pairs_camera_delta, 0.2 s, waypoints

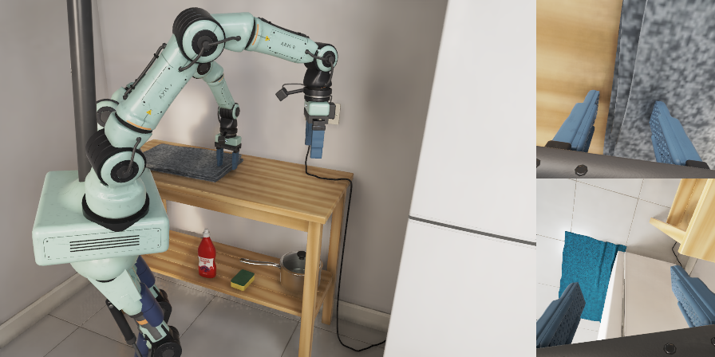R 116 -82 1056, -3 92 39, -4 -39 92, 94. L -165 -57 1654, -8 91 40, -92 -22 33, 56. Camera 1372, 3 -92 -38

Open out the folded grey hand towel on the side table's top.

R: position x=+0 y=+0 z=+0 rotation rx=+0.0 ry=-0.3 rz=-0.4 | L: position x=+0 y=+0 z=+0 rotation rx=+0.2 ry=+0.1 rz=-0.1 grip=-54
